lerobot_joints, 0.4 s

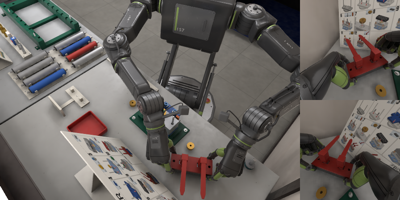R joints 84 5 -80 55 -108 51 -129, 654 95 35, -8 44 -90, 99 16 -1, 29, tips 15 17 124, 15 76 126, 7 45 63, -10 43 55, -22 42 51. L joints 84 49 -83 86 71 -51 60, 632 212 32, 7 -43 -90, -98 -18 1, 28, tips 16 -17 124, 15 -76 126, 7 -45 63, -10 -43 56, -22 -42 51. Torso joints 237. Base. Camera 931 105 757, -55 -19 -81, -34 94 1
{"right_j1.pos": 84.2, "right_j2.pos": 5.2, "right_j3.pos": -79.9, "right_j4.pos": 54.8, "right_j5.pos": -108.2, "right_j6.pos": 50.8, "right_j7.pos": -129.2, "right_grip.pos": 30, "right_thumb_x.pos": 14.7, "right_thumb_y.pos": 16.9, "right_thumb_z.pos": 124.4, "right_index_x.pos": 15.5, "right_index_y.pos": 75.6, "right_index_z.pos": 125.7, "right_middle_x.pos": 6.6, "right_middle_y.pos": 45.1, "right_middle_z.pos": 62.9, "right_ring_x.pos": -9.8, "right_ring_y.pos": 43.3, "right_ring_z.pos": 55.5, "right_little_x.pos": -22.1, "right_little_y.pos": 42.3, "right_little_z.pos": 50.7, "left_j1.pos": 83.9, "left_j2.pos": 49.2, "left_j3.pos": -82.7, "left_j4.pos": 85.7, "left_j5.pos": 71.3, "left_j6.pos": -50.6, "left_j7.pos": 60.2, "left_grip.pos": 30, "left_thumb_x.pos": 15.8, "left_thumb_y.pos": -16.8, "left_thumb_z.pos": 124.1, "left_index_x.pos": 15.5, "left_index_y.pos": -75.6, "left_index_z.pos": 125.5, "left_middle_x.pos": 6.6, "left_middle_y.pos": -44.8, "left_middle_z.pos": 62.7, "left_ring_x.pos": -10.0, "left_ring_y.pos": -43.0, "left_ring_z.pos": 55.7, "left_little_x.pos": -21.9, "left_little_y.pos": -42.3, "left_little_z.pos": 50.7, "t1.pos": 237.1, "forward.pos": 0.0, "left.pos": 0.0, "turn_left.pos": 0.0}

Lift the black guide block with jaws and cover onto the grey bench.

{"right_j1.pos": 83.1, "right_j2.pos": 5.2, "right_j3.pos": -80.5, "right_j4.pos": 54.8, "right_j5.pos": -108.9, "right_j6.pos": 49.6, "right_j7.pos": -128.9, "right_grip.pos": 14, "right_thumb_x.pos": 17.4, "right_thumb_y.pos": 41.6, "right_thumb_z.pos": 119.3, "right_index_x.pos": 18.3, "right_index_y.pos": 49.8, "right_index_z.pos": 119.2, "right_middle_x.pos": 6.6, "right_middle_y.pos": 44.4, "right_middle_z.pos": 62.8, "right_ring_x.pos": -9.9, "right_ring_y.pos": 43.6, "right_ring_z.pos": 55.3, "right_little_x.pos": -21.6, "right_little_y.pos": 41.9, "right_little_z.pos": 51.1, "left_j1.pos": 82.8, "left_j2.pos": 49.1, "left_j3.pos": -83.1, "left_j4.pos": 85.6, "left_j5.pos": 70.5, "left_j6.pos": -49.3, "left_j7.pos": 60.4, "left_grip.pos": 13, "left_thumb_x.pos": 18.0, "left_thumb_y.pos": -41.0, "left_thumb_z.pos": 118.3, "left_index_x.pos": 18.4, "left_index_y.pos": -49.9, "left_index_z.pos": 119.2, "left_middle_x.pos": 6.6, "left_middle_y.pos": -44.8, "left_middle_z.pos": 62.6, "left_ring_x.pos": -10.1, "left_ring_y.pos": -43.3, "left_ring_z.pos": 55.6, "left_little_x.pos": -21.4, "left_little_y.pos": -41.8, "left_little_z.pos": 51.0, "t1.pos": 236.7, "forward.pos": 0.0, "left.pos": 0.0, "turn_left.pos": 0.0}
